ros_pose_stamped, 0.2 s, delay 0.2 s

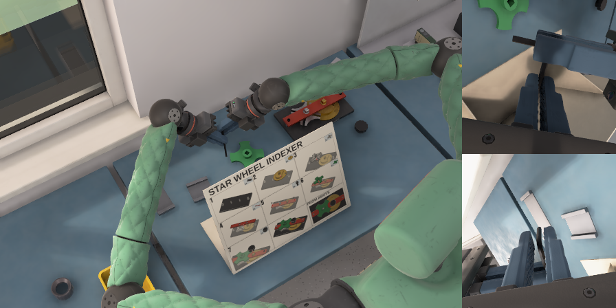R 763 59 193, 30 64 -71, -30 -64 -71, 13. L 728 80 198, -30 -64 -70, -30 -64 71, 5. Base. Camera -133 554 1647, 47 -27 -84, -52 -85 -1
right_pose: {position: {x: 0.7631, y: 0.0592, z: 0.1926}, orientation: {x: -0.902, y: 0.199, z: -0.081, w: 0.375}}
right_gripper: {position: 0.0125}
left_pose: {position: {x: 0.7277, y: 0.0804, z: 0.1982}, orientation: {x: 0.901, y: -0.202, z: -0.082, w: 0.375}}
left_gripper: {position: 0.0046}
base: {forward: 0.0000, left: 0.0000, turn_left: 0.000}

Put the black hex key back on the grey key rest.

right_pose: {position: {x: 0.7616, y: 0.0566, z: 0.1965}, orientation: {x: -0.902, y: 0.200, z: -0.080, w: 0.375}}
right_gripper: {position: 0.0252}
left_pose: {position: {x: 0.7275, y: 0.0800, z: 0.1983}, orientation: {x: 0.900, y: -0.203, z: -0.081, w: 0.376}}
left_gripper: {position: 0.0000}
base: {forward: 0.0001, left: 0.0000, turn_left: 0.000}
